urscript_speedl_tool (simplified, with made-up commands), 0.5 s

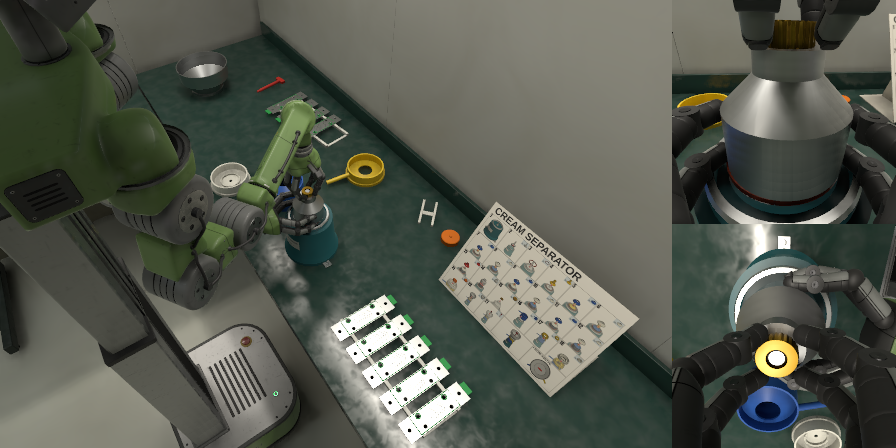R -106 883 860, 0 100 1, -82 0 -57, 17, tips 20 -19 147, 18 15 147, -18 15 146, -18 -20 147. L -114 961 858, 89 10 44, 44 0 -90, 83, tips 17 50 146, 18 -48 145, -18 -49 146, -18 51 146. Base. Camera 1919, -2 77 64, 100 2 0

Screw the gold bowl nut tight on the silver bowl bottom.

right: speedl(in_tool([0.000, 0.000, 0.000, 0.00, 0.00, 0.00]), a=5)
right: rq_move(255)
right: set_thumb([0.000, 0.005, 0.000])
right: set_index([0.000, -0.005, 0.000])
right: set_middle([0.000, -0.006, 0.000])
right: set_ring([0.000, 0.009, -0.001])
left: speedl(in_tool([0.000, 0.000, 0.000, 0.00, 0.00, 0.00]), a=5)
left: rq_move(117)
left: set_thumb([0.000, 0.004, 0.003])
left: set_index([0.000, -0.006, 0.003])
left: set_middle([0.000, -0.004, 0.002])
left: set_ring([0.000, 0.007, 0.003])
set_base([0.000, 0.000, 0.000])
